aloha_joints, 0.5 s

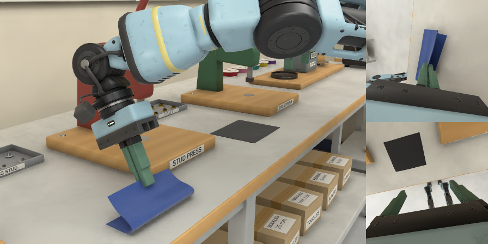R joints 135 5 -85 91 -74 96 -92, 428 53 186, 0 0 -100, 0 -100 0, 110. L joints -40 132 29 46 124 -97 -109, 474 607 52, -46 2 -89, 89 -3 -46, 2. Torso joints 385. Camera 47 1095 343, 56 -78 -28, -82 -58 0
[-0.701, 2.298, 0.506, 0.802, 2.162, -1.692, -1.901, 0.02, 2.354, 0.085, -1.479, 1.588, -1.284, 1.678, -1.611, 1.00, 0.385]

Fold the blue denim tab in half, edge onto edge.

[-0.797, 2.324, 0.523, 0.743, 2.176, -1.677, -1.936, 0.00, 2.354, 0.085, -1.479, 1.588, -1.284, 1.678, -1.611, 1.00, 0.385]
